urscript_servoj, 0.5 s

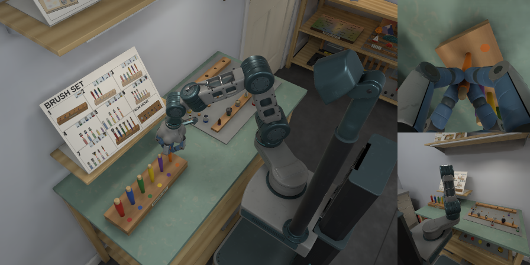R joints 32 -77 13 106 7 52 -72, 505 174 134, 16 5 -99, -35 94 -1, 9, tips 0 -12 157, 14 0 157, 0 16 156, -14 0 156. Torso joints 592. Base. Camera -86 751 1184, 39 -52 -76, -80 -60 0
servoj([0.5546, -1.3359, 0.2282, 1.8580, 0.1200, 0.9022, -1.2511])
rq_move(241)
set_thumb([0.000, -0.012, 0.157])
set_index([0.014, 0.000, 0.157])
set_middle([0.000, 0.016, 0.156])
set_ring([-0.014, 0.000, 0.156])
set_torso([0.592])
set_base([0.000, 0.000, 0.0000])

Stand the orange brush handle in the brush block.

servoj([0.5558, -1.3350, 0.2336, 1.8619, 0.1172, 0.8931, -1.2501])
rq_move(235)
set_thumb([0.000, -0.015, 0.157])
set_index([0.018, 0.000, 0.156])
set_middle([0.000, 0.019, 0.156])
set_ring([-0.018, 0.000, 0.156])
